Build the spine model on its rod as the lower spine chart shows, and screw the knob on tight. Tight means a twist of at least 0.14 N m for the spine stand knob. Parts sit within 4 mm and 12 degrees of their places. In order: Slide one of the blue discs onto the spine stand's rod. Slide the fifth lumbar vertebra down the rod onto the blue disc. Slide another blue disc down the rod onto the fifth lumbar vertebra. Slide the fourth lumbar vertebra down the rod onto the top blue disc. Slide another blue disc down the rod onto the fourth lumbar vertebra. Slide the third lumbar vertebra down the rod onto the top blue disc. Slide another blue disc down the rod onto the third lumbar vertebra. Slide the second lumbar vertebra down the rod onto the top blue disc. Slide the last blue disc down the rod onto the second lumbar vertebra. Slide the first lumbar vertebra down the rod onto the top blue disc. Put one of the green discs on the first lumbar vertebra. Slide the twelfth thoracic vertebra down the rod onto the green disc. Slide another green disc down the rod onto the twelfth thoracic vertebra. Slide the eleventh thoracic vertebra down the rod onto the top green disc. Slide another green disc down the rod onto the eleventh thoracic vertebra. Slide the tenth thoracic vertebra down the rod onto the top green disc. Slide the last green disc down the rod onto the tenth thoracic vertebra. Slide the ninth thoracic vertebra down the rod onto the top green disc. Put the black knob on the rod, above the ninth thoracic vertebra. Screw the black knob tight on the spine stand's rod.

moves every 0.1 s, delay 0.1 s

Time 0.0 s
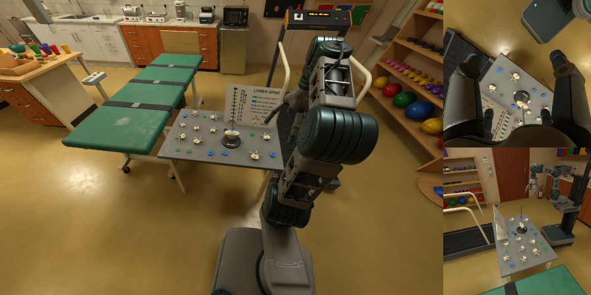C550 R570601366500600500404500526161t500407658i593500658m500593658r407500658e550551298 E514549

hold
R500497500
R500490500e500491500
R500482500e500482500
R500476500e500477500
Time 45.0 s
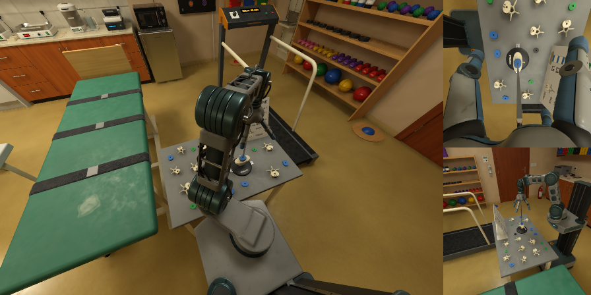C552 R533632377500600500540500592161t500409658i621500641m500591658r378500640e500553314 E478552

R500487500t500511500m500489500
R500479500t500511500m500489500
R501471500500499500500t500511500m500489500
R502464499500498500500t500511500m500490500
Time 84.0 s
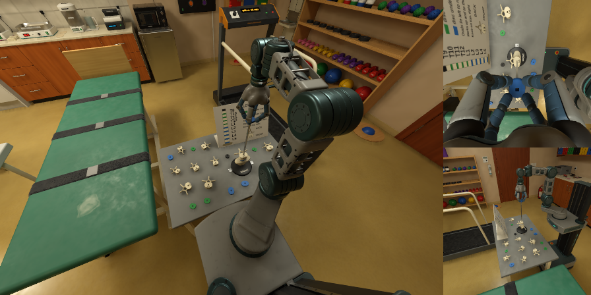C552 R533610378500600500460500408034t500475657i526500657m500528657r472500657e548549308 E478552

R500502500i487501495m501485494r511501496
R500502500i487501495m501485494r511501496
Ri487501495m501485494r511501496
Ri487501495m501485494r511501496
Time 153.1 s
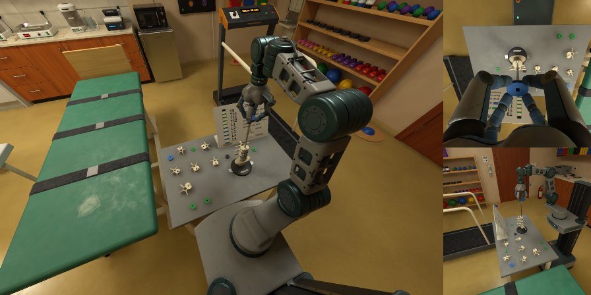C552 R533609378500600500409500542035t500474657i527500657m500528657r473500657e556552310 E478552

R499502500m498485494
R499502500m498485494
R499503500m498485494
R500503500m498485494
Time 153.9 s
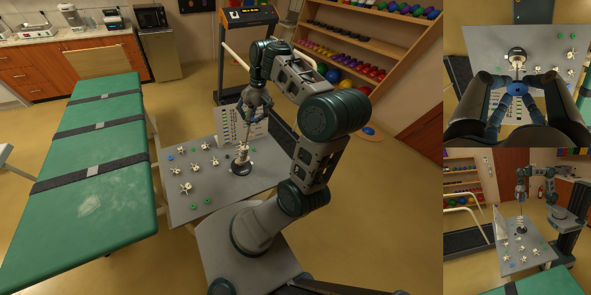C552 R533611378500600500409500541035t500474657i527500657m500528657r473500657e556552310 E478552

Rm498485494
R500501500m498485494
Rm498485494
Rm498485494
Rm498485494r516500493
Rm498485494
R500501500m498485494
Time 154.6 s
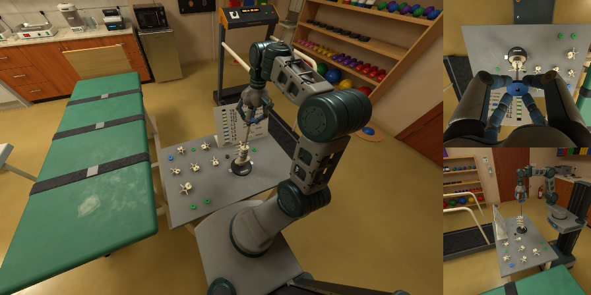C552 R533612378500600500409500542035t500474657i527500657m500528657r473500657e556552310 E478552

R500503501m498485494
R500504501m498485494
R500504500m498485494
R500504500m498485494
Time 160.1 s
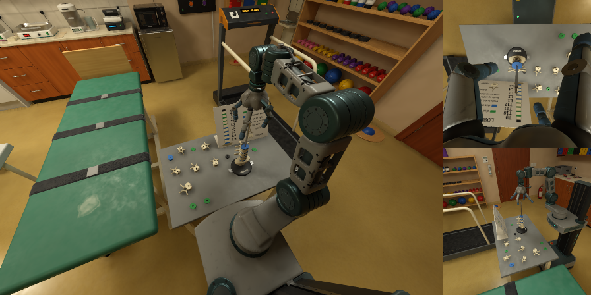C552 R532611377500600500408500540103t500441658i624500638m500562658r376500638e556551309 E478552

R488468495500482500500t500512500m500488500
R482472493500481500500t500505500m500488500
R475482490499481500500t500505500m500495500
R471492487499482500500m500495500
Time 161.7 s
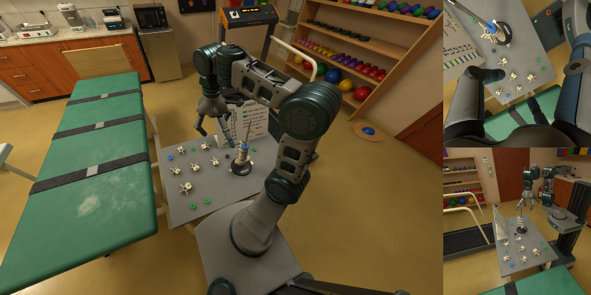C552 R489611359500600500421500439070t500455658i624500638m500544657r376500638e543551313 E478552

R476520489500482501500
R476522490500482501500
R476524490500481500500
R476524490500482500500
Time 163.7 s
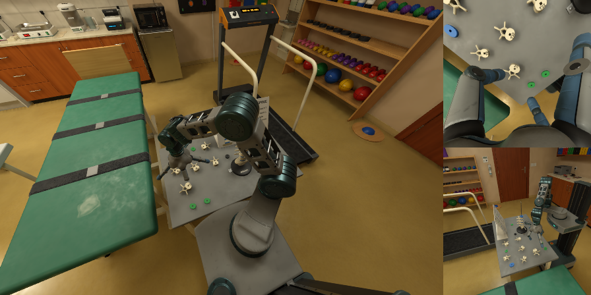C552 R452671344500600499543499410070t500455658i624500638m500544657r376500638e506565324 E478552

R496534498500483501500e486518503
R498535499500485501500
R498535500500491501500
R498533499
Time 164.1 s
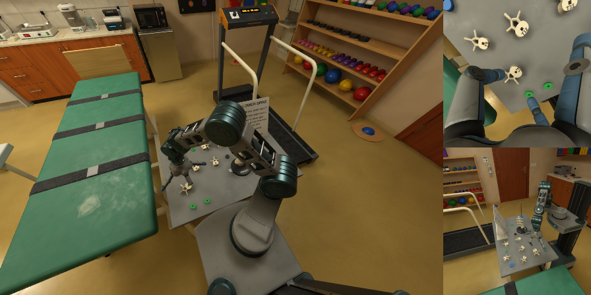C552 R450688343501600500563499422070t500455658i624500638m500544657r376500638e500573326 E478552

R499528499
R500523499
R500515500
R500508500
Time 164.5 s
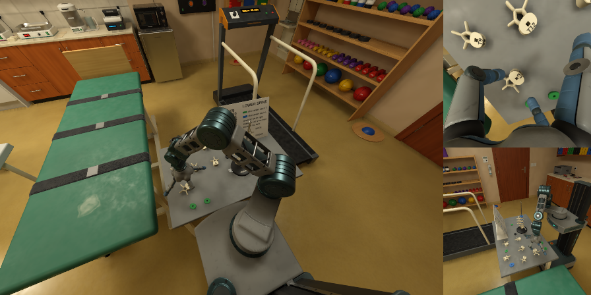C552 R450697343500600500563500422070t500455658i624500638m500544657r376500638e495578327 E478552

R500503500
hold
hold
hold
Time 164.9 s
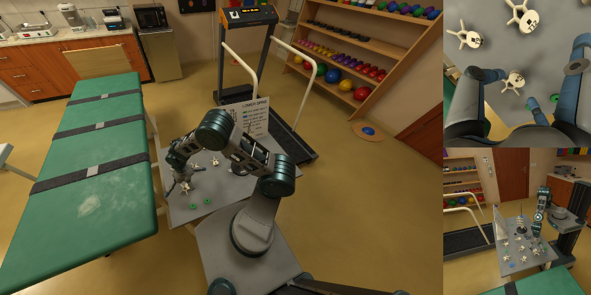C552 R450699343500600500563500422070t500455658i624500638m500544657r376500638e495579327 E478552

R500502500
R500506500
R500511500
R500515499
R499517499
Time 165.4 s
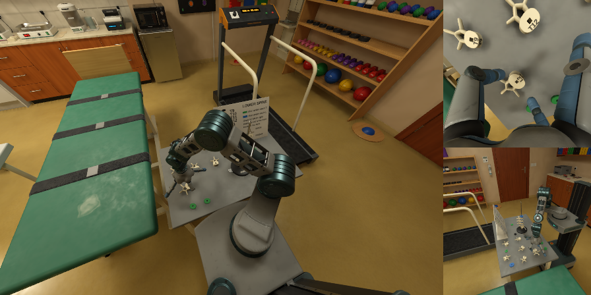C552 R450703343500600500563500422070t500455658i624500638m500544657r376500638e493581328 E478552

R500517499
R500516499e497512500
R501514499500501500500
R500510500
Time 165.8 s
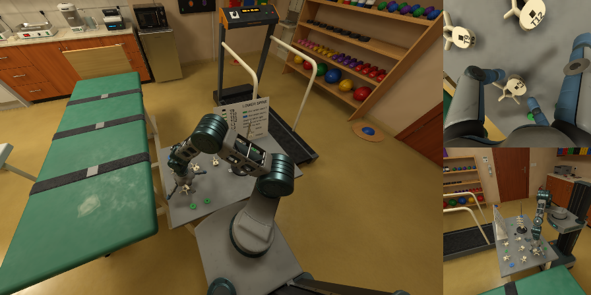C552 R450709342500600500563500422070t500455658i624500638m500544657r376500638e490586328 E478552

R499506501
hold
hold
hold
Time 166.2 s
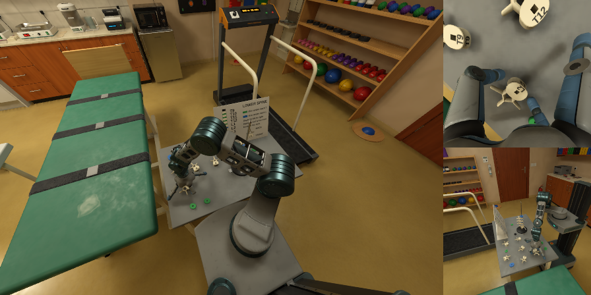C552 R450711342500600500562500422070t500455658i624500638m500544657r376500638e490587329 E478552

Rt500506500m500495500
hold
Rt500506500m500495500
Rt500506500m500495500
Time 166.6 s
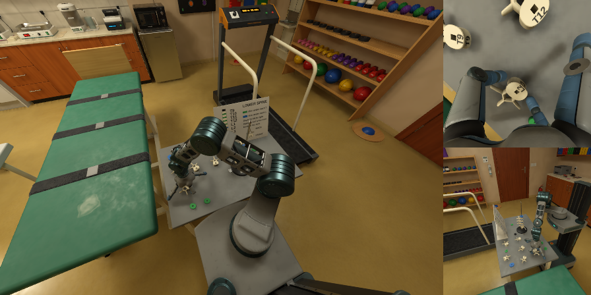C552 R450711342500600500562500422059t500462658i624500638m500539657r376500638e490587329 E478552

Rt500506500m500495500
Rt500506500m500495500
Rt500506500m500495500
Rt500506500m500495500
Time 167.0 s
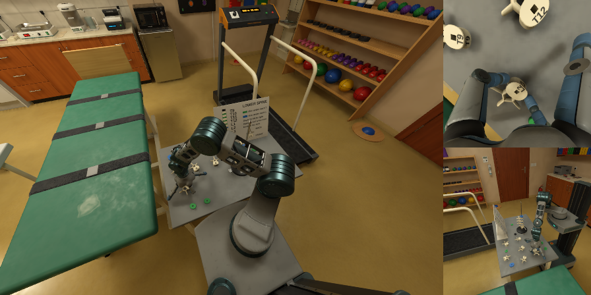C552 R450711342500600500562500422047t500468658i624500638m500534657r376500638e490587329 E478552

Rt500506500m500495500
Rt500503500m500495500
Rt500504498i498500501m500494498r501500501
Rt500509496i494500505m500487495r504500503
Rt500513494i493500506m500481491r507500506
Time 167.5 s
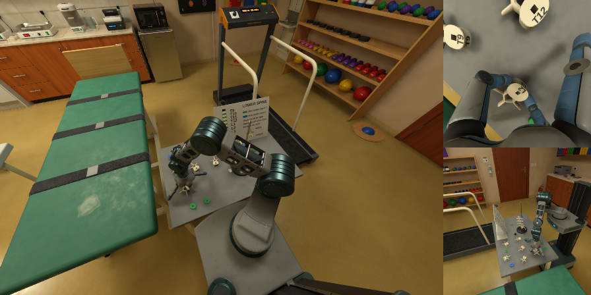C552 R450711342500600500562500422041t500472658i623500639m500532658r376500638e490587329 E478552

Ri493500505r507500506
Rt500513495i493500505m500481492r507500505
Ri493500505r507500505
Rt500512495i493500505r507500505
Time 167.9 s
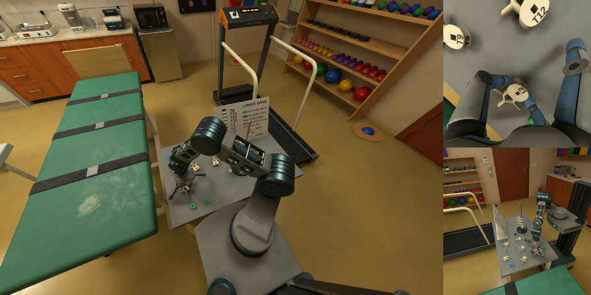C552 R450711342500600500562500422039t500473657i615500645m500531657r385500645e490587329 E478552

Ri493500505r507500505
Ri493500504r507500505
Ri493500504r507500504
Ri493500504r506500503
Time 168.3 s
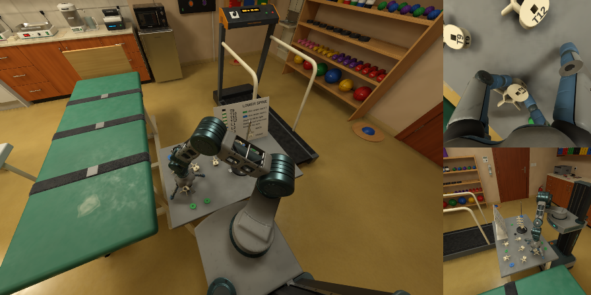C552 R450711342500600500562500422039t500473657i607500651m500531657r393500651e490587329 E478552

R500499500
R500495500i495500503r505500502
R500490499i495500502r505500503
R501481500
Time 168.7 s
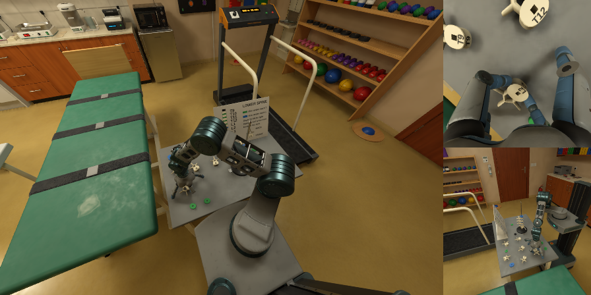C552 R450710342500600500562500422039t500473657i600500654m500531657r399500654e490586328 E478552

R501472500
R502461501500503500500
R501453501500507500500
R502451501500512500500
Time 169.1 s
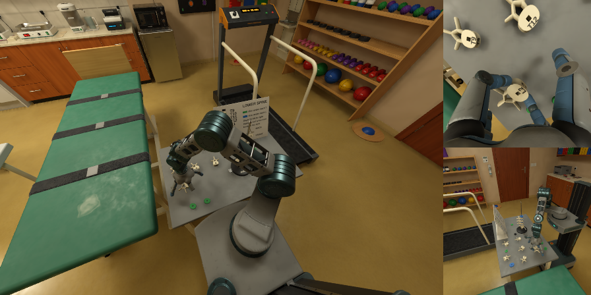C552 R451696342499600500560500420039t500473657i597500655m500531657r402500656e497576326 E478552

R502452501500516499500r499500499
R504452501500518499500
R506451502500519499500e525481492
R509451503499519499500m500480492r501500500
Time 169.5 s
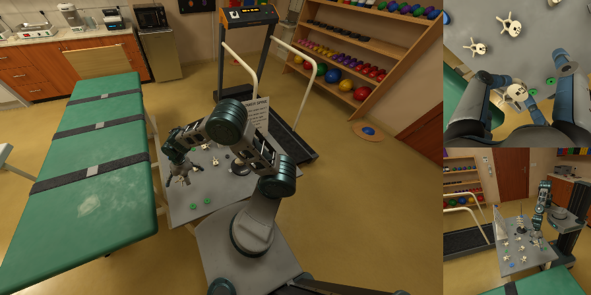C552 R452676343499600501540501408039t500473657i597500655m500531657r402500655e507565323 E478552

R510450503499519500500
R511451505500518500500
R513452505500518499500
R513453507499518499500
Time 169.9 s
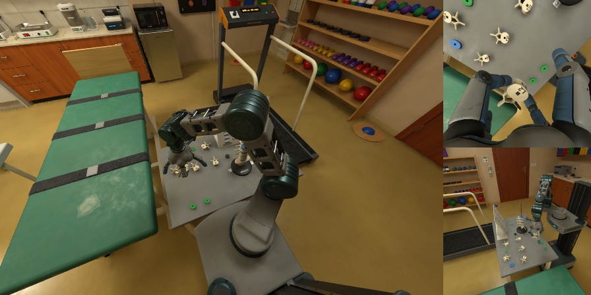C552 R456655344499600501514501401039t500473657i597500655m500531657r403500656e519558320 E478552

R512453508499519499500
R514454508500519499500
R516455507500518499500
R519457508500518500500
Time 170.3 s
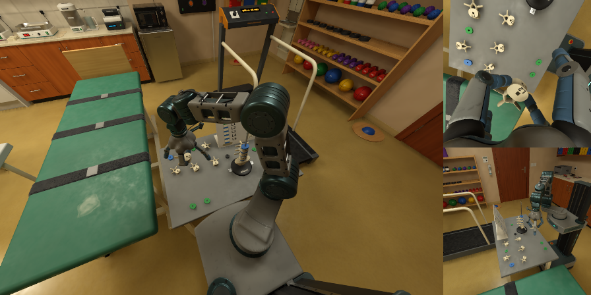C552 R462635347500600500487500401039t500473657i597500655m500531657r403500656e528553317 E478552

R522459509499519500500
R526460510499519499500
R529461512500518499500
R531464513500518499500
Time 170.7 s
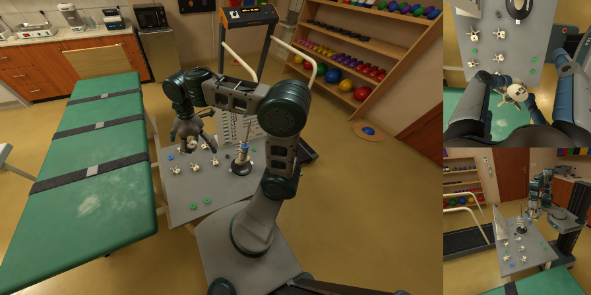C552 R472618351500600500461500408039t500473657i597500655m500531657r403500656e536551315 E478552

R534467514499518499500
R536470516500518499500
R536473518500518500500e515494494
R538477518500518500500e512495494
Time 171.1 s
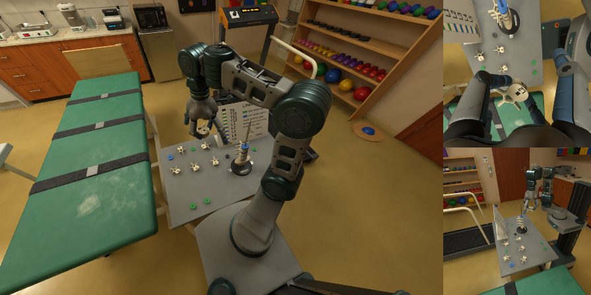C552 R487605356500600500439500421039t500473657i597500655m500531657r403500656e544550312 E478552

R540480519500518499500e511497494
R541483519500518499500
R541485519500518499500
R543487519500518500500
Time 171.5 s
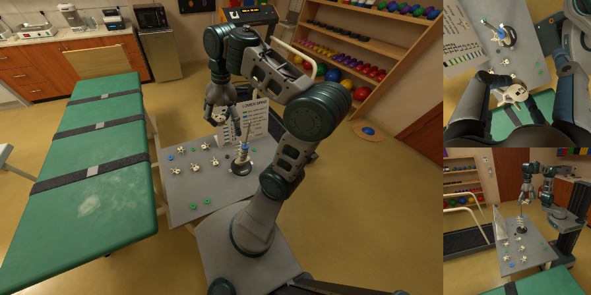C552 R503597364500600500420500440039t500473657i597500655m500531657r403500656e548549309 E478552

R544490520500518500500
R544495521500515499500
R543502521500512499500
R538514520
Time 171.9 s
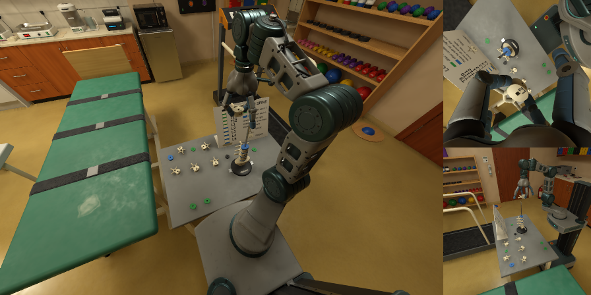C552 R522594372499600500408499460039t500473657i597500655m500531657r403500656e551550309 E478552

R531526518
R519530512
R510528506
R503520502
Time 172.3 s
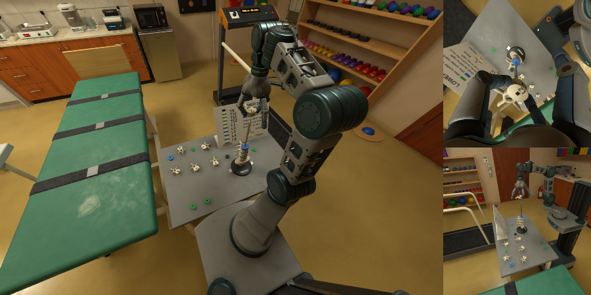C552 R533605378500600500407500463039t500473657i597500655m500531657r403500656e553550310 E478552

R501512500
R500505500
hold
R500500500500501500500
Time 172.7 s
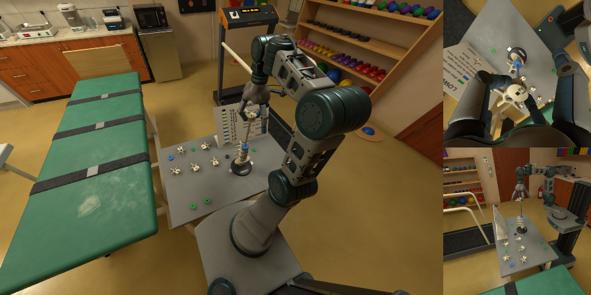C552 R534608378500600500407500463039t500473657i597500655m500531657r403500656e554550309 E478552

hold
hold
R498500500500497500500
R497500500500495500500
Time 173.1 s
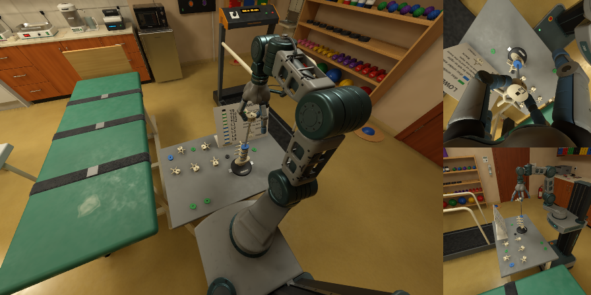C552 R534608378500600500407500464039t500473657i597500655m500531657r403500656e554550309 E478552

R498501500
hold
R500502499
R500503499
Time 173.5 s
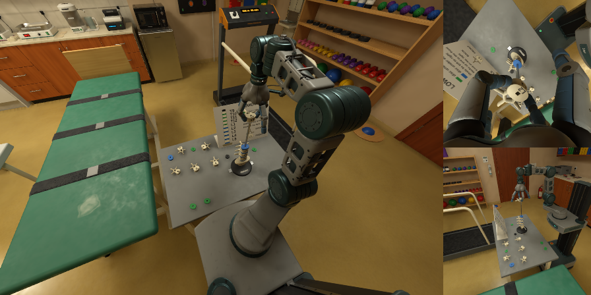C552 R533609378500600500408500460039t500473657i597500655m500531657r403500656e554550310 E478552

R500503500
R500502500
R500502500
R500502499
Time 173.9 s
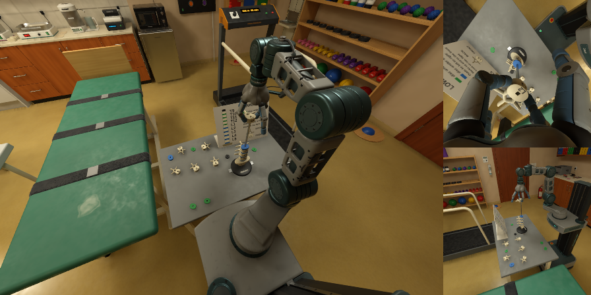C552 R533610378500600500408500460039t500473657i597500655m500531657r403500656e554550309 E478552

hold
hold
hold
R500502500
R500503500
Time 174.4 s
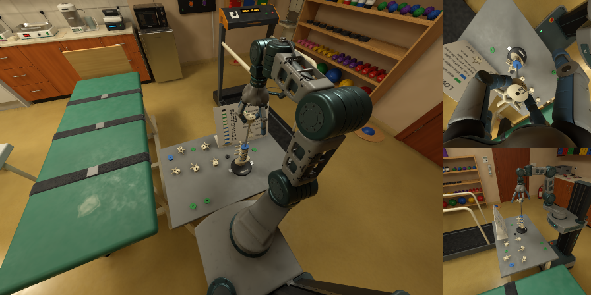C552 R533610378500600500408500460039t500473657i597500655m500531657r403500656e554550309 E478552

R500503500
R500503501
R500504500
R500504500
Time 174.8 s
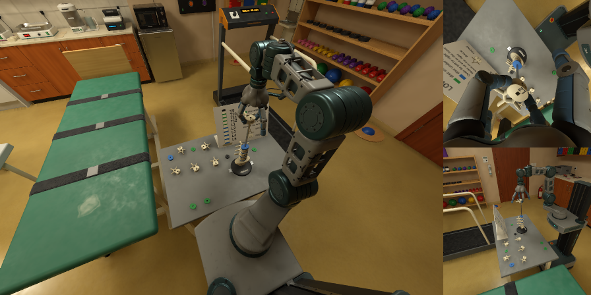C552 R533612378500600500408500460039t500473657i597500655m500531657r403500656e554550309 E478552

R500503500
R500503500
R500504499t500511496m500480491
R500504499
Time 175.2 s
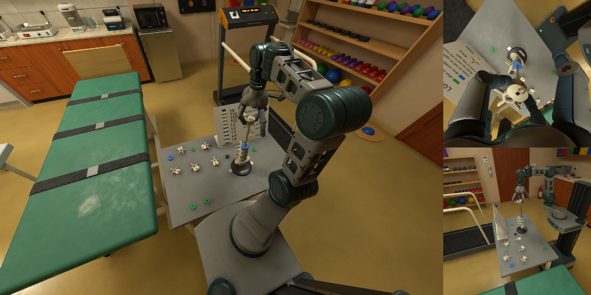C552 R533614378500600500408500460039t500473657i597500655m500531657r403500656e554550309 E478552

R500503500
R500504501
R500504500
R501504500
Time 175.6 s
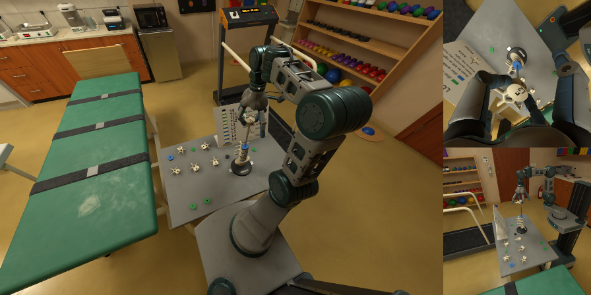C552 R533615378500600500408500460039t500473657i597500655m500530657r403500656e554550309 E478552

R500503500
R500502500
hold
hold
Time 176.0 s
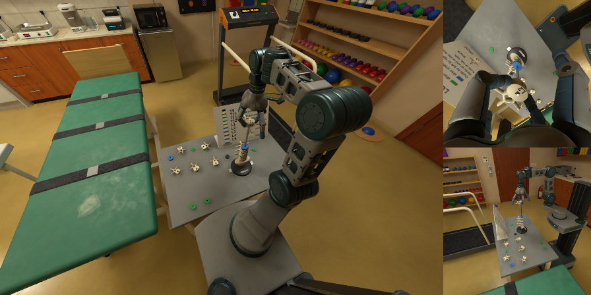C552 R533617378500600500408500460039t500473657i597500655m500530657r403500656e554550309 E478552

R500500500
hold
hold
R500502500
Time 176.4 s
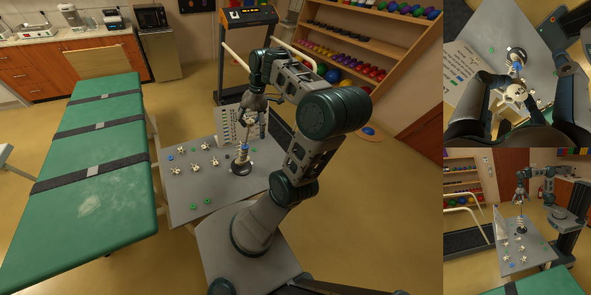C552 R533617378500600500408500460039t500473657i597500655m500530657r403500656e554550309 E478552

R500505500
R500509500
R500513499
R500516499
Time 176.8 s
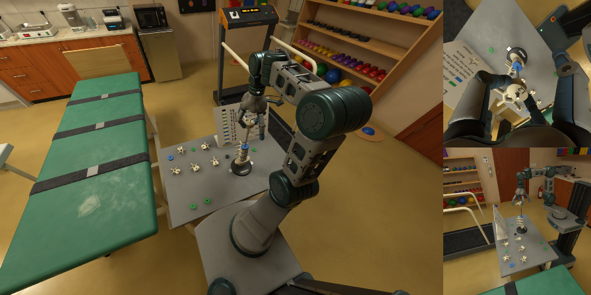C552 R533621378500600500408500460039t500473657i597500655m500530657r403500656e554550309 E478552

R500517500
R500517500
R500517500
R500515500
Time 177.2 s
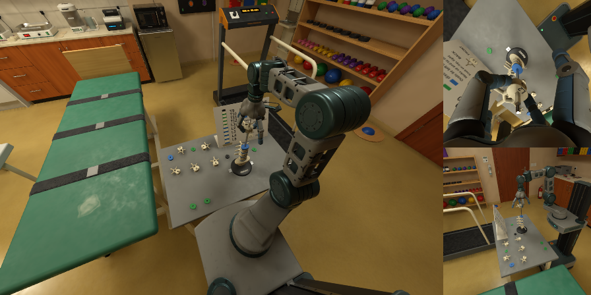C552 R533628378500600500408500460039t500473657i597500655m500530657r403500656e554550310 E478552

R500512501
R500508500
R500505500
hold
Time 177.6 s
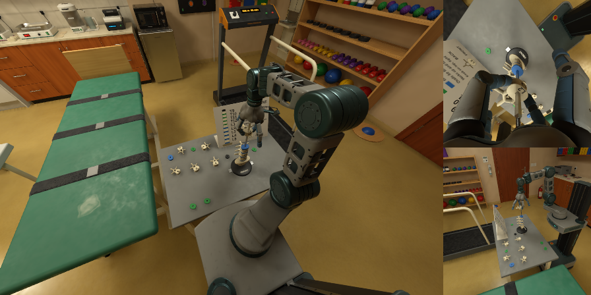C552 R533632378500600500408500460039t500473657i597500655m500530657r403500656e554550311 E478552

hold
hold
Rt500508497m500484494
Rt500490504i499500501m500503503r501500501
Rt500468507i498500502m500533507r502500501
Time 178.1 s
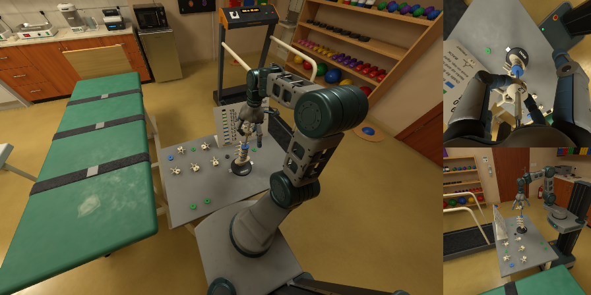C552 R533632378500600500408500460041t500471658i597500656m500531657r403500656e554550311 E478552

Rt500445503i497500502m500549504r503500502
Rt500448497m500556497r503500501
Rm500538494
Rt500484495
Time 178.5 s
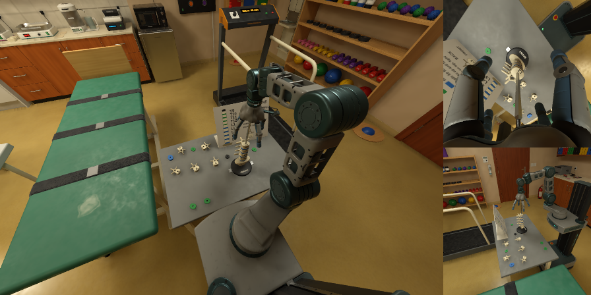C552 R533632378500600500408500460154t500413660i594500657m500585660r406500657e554550311 E478552

hold
Rm500503499
R500497500t500511499i487500500m500489499r512500500
R501492500
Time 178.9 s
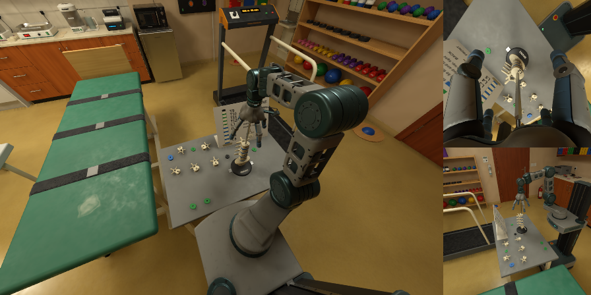C552 R533631378500600500408500460161t500409658i592500658m500591658r409500658e554550311 E478552

R502482500t500511500i489500500m500489500r511500500
R501471500t500511499i490500499m500489499r511500499
R499460501t500512500i489500500m500489500r511500500e502501497
R496453501t500511500i489500500m500489500r511500500e500501501
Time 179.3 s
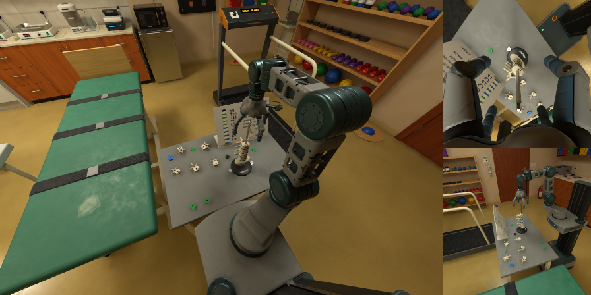C552 R533617378500600500408500460127t500428657i574500658m500574658r426500658e554550309 E478552

R492449501500498500500t500512500i488500500m500488500r512500500e497501506
R485449502500496500500t500512500i489500500m500488500r512500500e493501511
R473459504499494500500t500512500i489500500m500489500r511500500
R460474506499493500500t500512500i489500500m500488500r512500500
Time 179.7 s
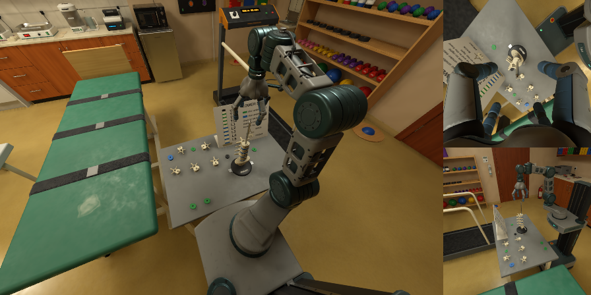C552 R527599379500600501410500456103t500440658i563500658m500562658r438500658e551551313 E478552

R450491508499492500500t500512500i489500500m500488500r512500500
R446504508500492499500t500512500i488500500m500488500r512500500
R447513508500492500500t500512500i488500500m500488500r512500500
R448517508500492500500t500505500i488500500m500489500r511500500
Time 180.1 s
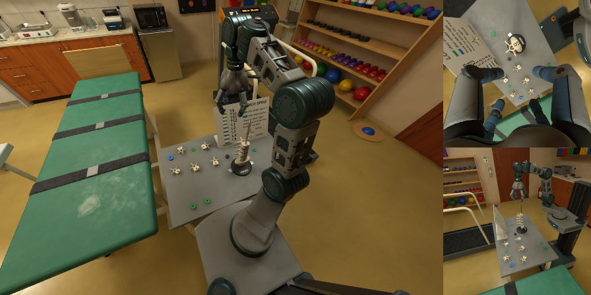C552 R506599383500600500416500446074t500455658i550500658m500548658r451500658e541552322 E478552

R448519507500492500500t500504500i494500500m500495500r505500500
R449520506500492501500i494500500m500496500r505500500
R450521506500492501500t500504499i495500499m500495499r505500499
R452521507501492501500t500501500i498500500m500499500r501500500
